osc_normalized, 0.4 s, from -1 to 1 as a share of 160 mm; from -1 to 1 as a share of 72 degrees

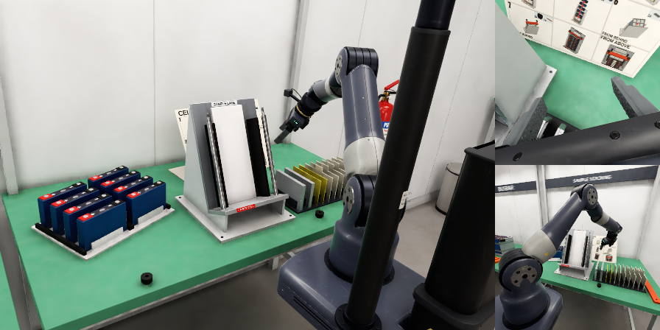R 668 -270 221, 55 21 -81, 61 -77 21, 88. Base. Camera -383 725 704, 71 -58 -40, -60 -80 8

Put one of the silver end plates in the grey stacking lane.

[-0.225, 0.013, -0.012, 0.001, 0.130, -0.157, -0.36, 0.000, 0.000, 0.000]
